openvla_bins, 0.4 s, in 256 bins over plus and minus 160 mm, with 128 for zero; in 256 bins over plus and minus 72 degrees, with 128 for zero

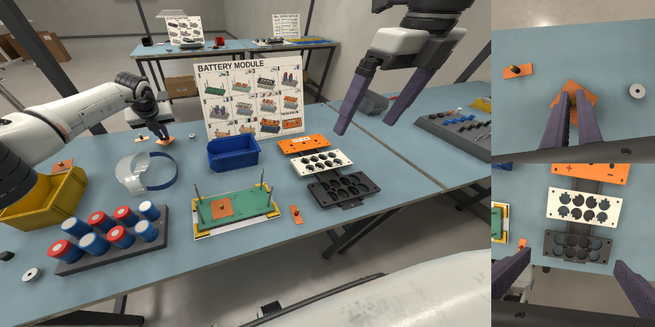R 271 -90 367, 0 70 71, 96 -20 20, 128. L -324 -108 650, -17 31 93, 93 -26 26, 11. Base. Camera 426, 0 -70 -71

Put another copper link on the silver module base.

128 128 128 128 128 128 255 142 92 72 127 132 132 0 128 128 128
